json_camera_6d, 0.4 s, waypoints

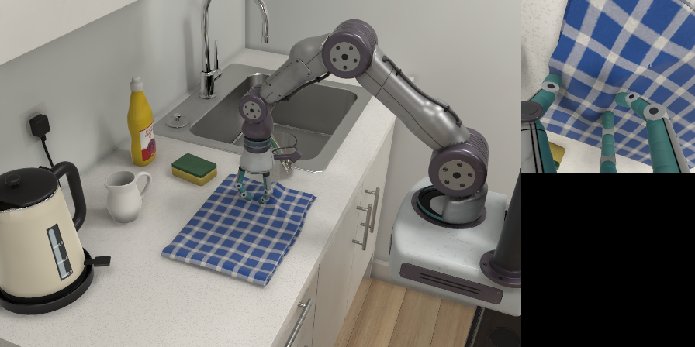R -9 49 1309, -1 84 55, -37 51 -78, 51, tips 0 -63 123, 14 8 124, -14 8 123. Camera 781, 1 -84 -55
{"arm": {"position": [-0.009, 0.049, 1.309], "rotation": [0.928, 0.213, -0.305, -0.372, 0.505, -0.779], "gripper": 0.051, "thumb": [0.000, -0.063, 0.123], "index": [0.014, 0.008, 0.124], "middle": [-0.014, 0.008, 0.123]}}

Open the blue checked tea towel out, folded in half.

{"arm": {"position": [-0.009, 0.051, 1.310], "rotation": [0.927, 0.209, -0.311, -0.375, 0.507, -0.776], "gripper": 0.051, "thumb": [0.000, -0.062, 0.123], "index": [0.015, 0.008, 0.124], "middle": [-0.014, 0.008, 0.123]}}
